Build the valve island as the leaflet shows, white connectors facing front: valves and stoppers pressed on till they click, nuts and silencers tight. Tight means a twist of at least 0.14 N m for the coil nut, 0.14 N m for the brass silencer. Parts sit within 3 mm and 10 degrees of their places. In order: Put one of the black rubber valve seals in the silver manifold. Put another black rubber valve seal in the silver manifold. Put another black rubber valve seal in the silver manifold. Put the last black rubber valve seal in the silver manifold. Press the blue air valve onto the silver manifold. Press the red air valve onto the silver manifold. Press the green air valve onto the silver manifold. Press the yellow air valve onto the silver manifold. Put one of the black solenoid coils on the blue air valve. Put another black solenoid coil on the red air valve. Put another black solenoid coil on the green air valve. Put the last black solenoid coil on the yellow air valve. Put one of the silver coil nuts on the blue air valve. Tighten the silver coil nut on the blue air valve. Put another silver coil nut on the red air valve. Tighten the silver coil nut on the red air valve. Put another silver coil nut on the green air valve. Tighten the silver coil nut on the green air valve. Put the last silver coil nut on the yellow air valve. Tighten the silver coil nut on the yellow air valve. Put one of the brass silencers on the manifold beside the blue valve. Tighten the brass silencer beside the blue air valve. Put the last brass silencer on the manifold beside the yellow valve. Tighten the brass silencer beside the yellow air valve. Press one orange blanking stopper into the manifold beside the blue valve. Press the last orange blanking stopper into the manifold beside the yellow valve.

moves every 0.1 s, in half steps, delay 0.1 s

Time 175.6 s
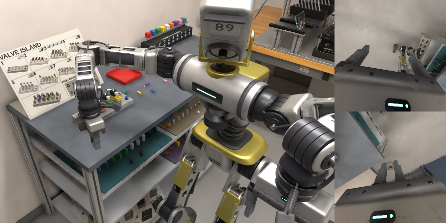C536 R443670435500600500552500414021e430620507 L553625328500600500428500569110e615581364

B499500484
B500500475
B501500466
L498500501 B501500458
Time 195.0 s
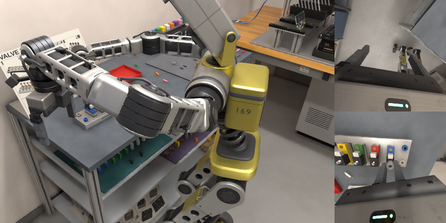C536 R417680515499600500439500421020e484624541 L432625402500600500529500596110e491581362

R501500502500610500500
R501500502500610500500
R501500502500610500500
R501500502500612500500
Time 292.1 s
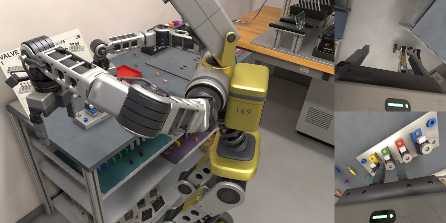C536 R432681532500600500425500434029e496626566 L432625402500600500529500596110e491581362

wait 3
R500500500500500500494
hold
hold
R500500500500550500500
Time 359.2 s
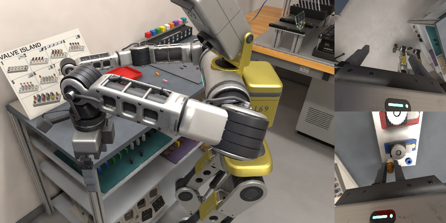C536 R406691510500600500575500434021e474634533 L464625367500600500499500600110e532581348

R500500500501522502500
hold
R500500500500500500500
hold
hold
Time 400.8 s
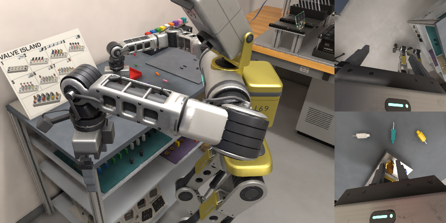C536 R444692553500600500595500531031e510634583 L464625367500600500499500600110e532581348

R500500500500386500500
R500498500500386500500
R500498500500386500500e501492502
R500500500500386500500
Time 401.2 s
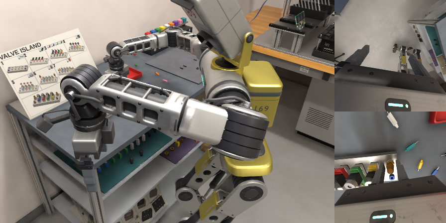C536 R444691553500600500548500588031e509634583 L464625367500600500499500600110e532581348

R500500500500386500500
R500500500500386500500
R500500500500386500500
R501500502500386500500
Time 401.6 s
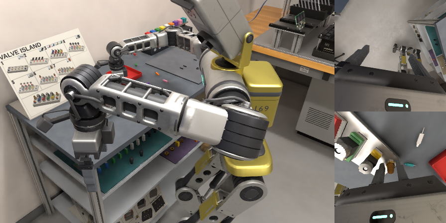C536 R444691553500600500463500593031e509633583 L464625367500600500499500600110e532581348

R501500502500386500500
R500500500500386500500
R500500500500386500500e498492501
R500500500500386500500
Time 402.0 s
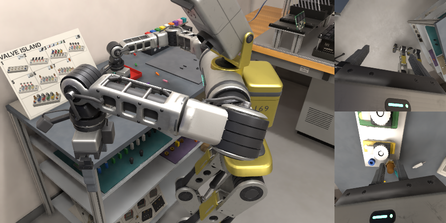C536 R444691553500600500405500532031e510633583 L464625367500600500499500600110e532581348

R500500500500386500500
R500500500500386500500
R500500500500386500500
R500500500500386500500
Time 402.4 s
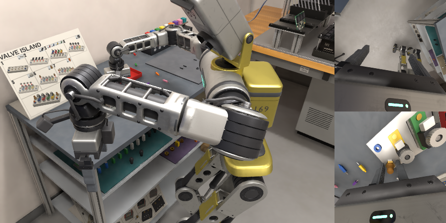C536 R444691553499600500415500448031e510632583 L464625367500600500499500600110e532581348

R500500500500394500500
R500500500502434499500
R500500500502478499485
hold
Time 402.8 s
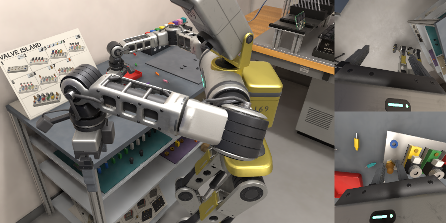C536 R444691552500600500471500404031e509632583 L464625367500600500499500600110e532581348

hold
hold
R500500500500508500494
R500500500498548501500
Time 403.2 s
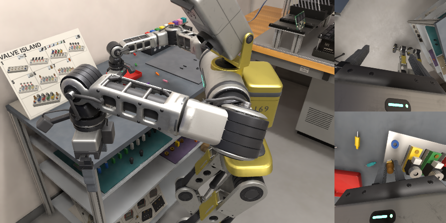C536 R444691553500600501471500404021e509632583 L464625367500600500499500600110e532581348

R499500498498590501500e500498500
R499500498500610500500
R499500498500614500500
R500500500498614501500
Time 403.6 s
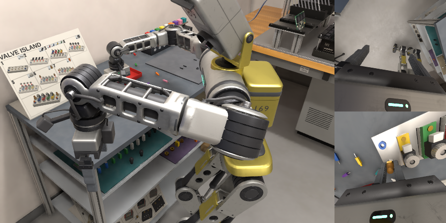C536 R444691553500600501412500453021e509632583 L464625367500600500499500600110e532581348

R500500500498612501500
R500500500500614500500
R500500500500614500500e500498500
R502500499500614500500
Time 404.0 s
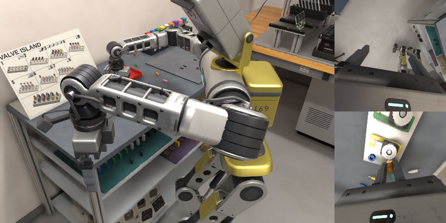C536 R444691553500600500404500527021e509633583 L464625367500600500499500600110e532581348

R502500499500614500500
R502500499500614500500
R501500497500614500500
R499500498500614500500
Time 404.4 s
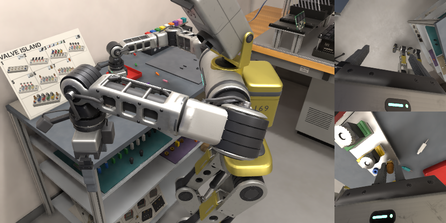C536 R444691553500600500459500591021e509633583 L464625367500600500499500600110e532581348

R499500498500612500500e501494502
R500500500500612500500
R502500499500614500500
R502500499500614500500
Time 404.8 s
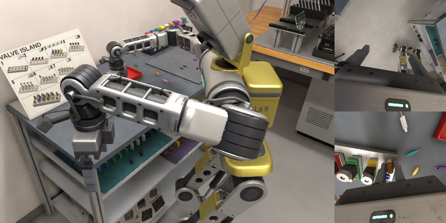C536 R444691553500600500542500591021e509633583 L464625367500600500499500600110e532581348

R501500497500614500500
R501500497500614500500
R501500497500614500500
R501500497500614500500
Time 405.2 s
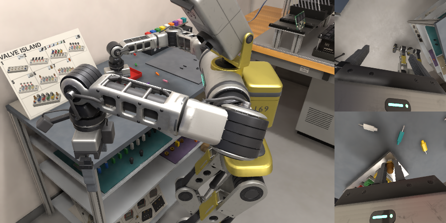C536 R444691553500600500597500526021e510634583 L464625367500600500499500600110e532581348

R501500497500614500500
R501500497500612500500
R501502497500604500500
R501502497500566500500
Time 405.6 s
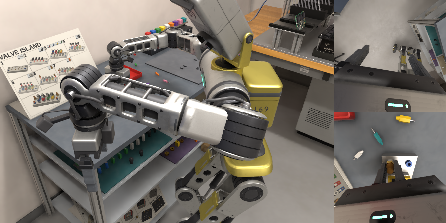C536 R444691553500600500577500437021e510635583 L464625367500600500499500600110e532581348

hold
hold
R501500497500500500500
hold
hold
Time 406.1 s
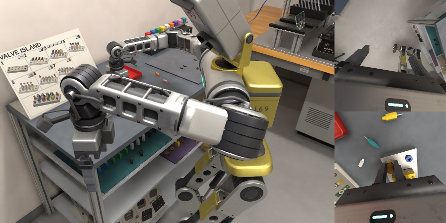C536 R444691553500600500570500428021e510635583 L464625367500600500499500600110e532581348

R501500497500498500514
R501500497500498500510
R500500500
hold
R499500503500492500500
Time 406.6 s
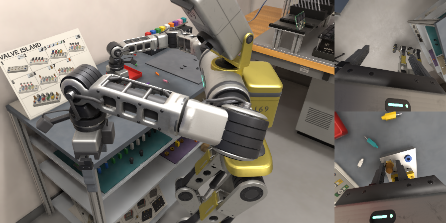C536 R444691552500600500570500429031e510635583 L464625367500600500499500600110e532581348

R500500500500452500500e501492502
R500500500500408500500
R500500500500390500500
R500500500500386500500
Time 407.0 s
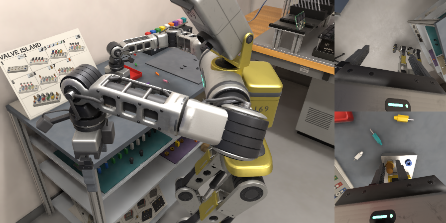C536 R444692552500600500591500459031e510634583 L464625367500600500499500600110e532581348

R500500500500386500500
R500500500500386500500
R500500500500386500500
R500500500500386500500
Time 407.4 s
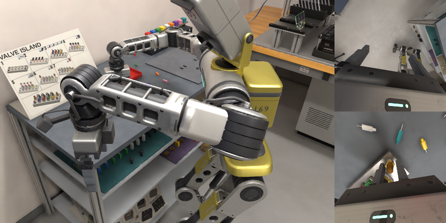C536 R444692553500600500585500552031e510634583 L464625367500600500499500600110e532581348

R500500500500386500500e501490502
R500500500500386500500
R500500500500386500500
R500502500500386500500
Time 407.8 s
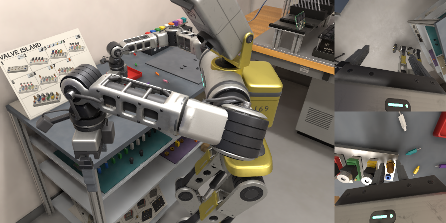C536 R444691553500600500515500599031e510633583 L464625367500600500499500600110e532581348

R500500500500386500500
R500500500500386500500
R500498500500386500500
R499500503500386500500
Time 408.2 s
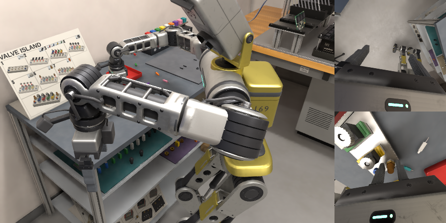C536 R444692553500600500434500575031e509633583 L464625367500600500499500600110e532581348

R499500503500386500500
R500500500500386500500
R500500500500386500500e501490502
R500502500500386500500
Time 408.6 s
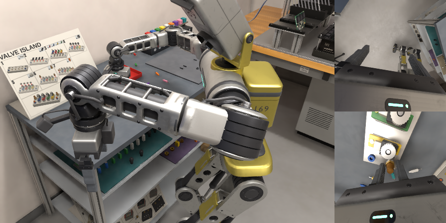C536 R444692553500600500400500497031e510632583 L464625367500600500499500600110e532581348

R499500498500386500500
R499500498500386500500
R500500500500386500500
R500500500500394500500
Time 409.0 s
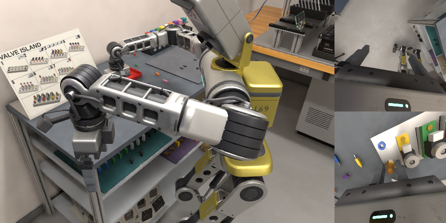C536 R444692552500600500430500429031e509631583 L464625367500600500499500600110e532581348

R500500500500434500500
R500500500500478500485
hold
hold
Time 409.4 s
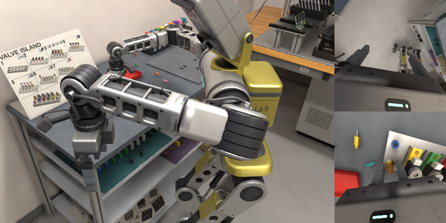C536 R444692552499600500474500403029e509631583 L464625367500600500499500600110e532581348

hold
R500500500500508500500
R500500500500548500494
R500500500500594500500
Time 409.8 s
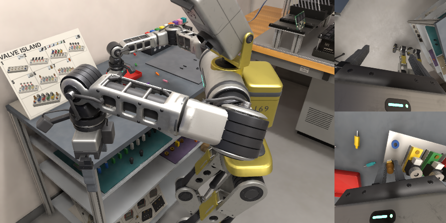C536 R444692553500600500471500404021e509631583 L464625367500600500499500600110e532581348

R500500500500612500500
R500500500500616500500
R500500500500616500500e500498500
R500500500500616500500
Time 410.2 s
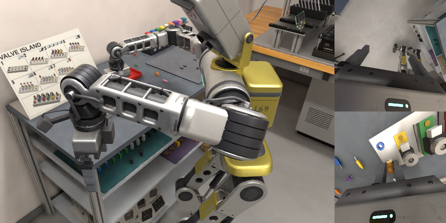C536 R444692553500600500412500453021e509632583 L464625367500600500499500600110e532581348

R500500500498616501500
R500500500498616501500
R500500500500616500500
R500500500500616500500
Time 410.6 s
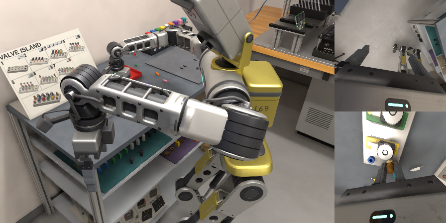C536 R444692553500600500412500548021e510633583 L464625367500600500499500600110e532581348

R500500500500616500500e500498500
R500500500500616500500
R500500500500616500500
R500500500500616500500
